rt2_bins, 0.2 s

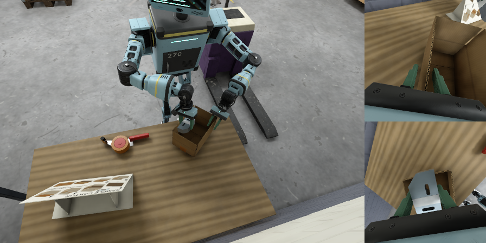R 595 -128 262, 32 -3 -95, -73 -64 -23, 56. L 590 53 159, 45 -59 -67, -79 -62 1, 35. Base. Camera 1065 -351 1115, -49 21 -84, 30 95 5

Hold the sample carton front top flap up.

0 128 128 128 128 128 128 149 129 128 128 128 128 128 250 128 128 128
